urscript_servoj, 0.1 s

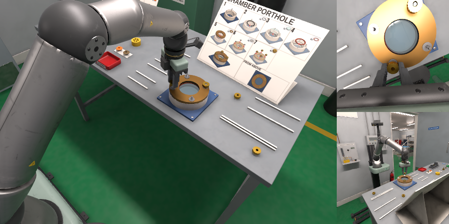R joints 5 41 15 77 -11 63 -147, 649 46 88, 0 0 -100, -37 -93 0, 25. Torso joints 506. Base. Camera 174 -328 621, 50 41 -76, 66 -75 2
servoj([0.0818, 0.7123, 0.2545, 1.3459, -0.1849, 1.1056, -2.5645])
rq_move(198)
set_torso([0.506])
set_base([0.000, 0.000, 0.0000])

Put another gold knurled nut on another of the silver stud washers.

servoj([0.0817, 0.7154, 0.2541, 1.3494, -0.1858, 1.0986, -2.5636])
rq_move(226)
set_base([0.000, 0.000, -0.0001])
